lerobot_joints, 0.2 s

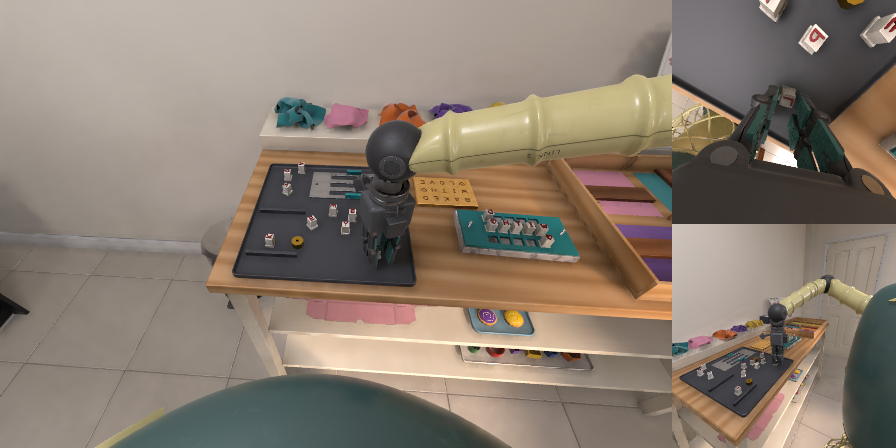R joints 116 20 73 124 107 71 60, 501 88 881, 0 0 -100, 61 -79 0, 24. Torso joints 505. Camera 124 30 1354, 63 26 -73, 37 -93 0
{"j1.pos": 115.6, "j2.pos": 20.3, "j3.pos": 73.1, "j4.pos": 124.2, "j5.pos": 106.5, "j6.pos": 71.1, "j7.pos": 59.5, "grip.pos": 22, "t1.pos": 505.3}

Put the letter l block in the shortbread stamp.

{"j1.pos": 115.5, "j2.pos": 20.4, "j3.pos": 72.9, "j4.pos": 124.3, "j5.pos": 106.3, "j6.pos": 71.0, "j7.pos": 59.7, "grip.pos": 9, "t1.pos": 505.4}
